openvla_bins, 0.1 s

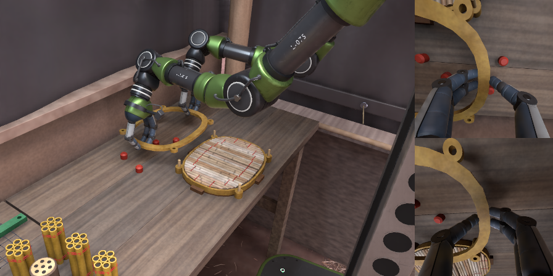R -62 -99 1308, -1 86 50, 51 -43 74, 15, tips 0 -16 144, 12 16 145, -12 16 146. L -198 15 1109, -1 86 51, -56 41 -72, 16, tips 0 17 145, 12 -17 146, -12 -15 146. Base. Camera 675, 5 -85 -53

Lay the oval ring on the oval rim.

134 130 125 129 127 129 1 128 128 128 128 128 128 128 128 128 134 130 124 128 128 128 2 128 129 128 128 128 128 128 128 128 128 128 128
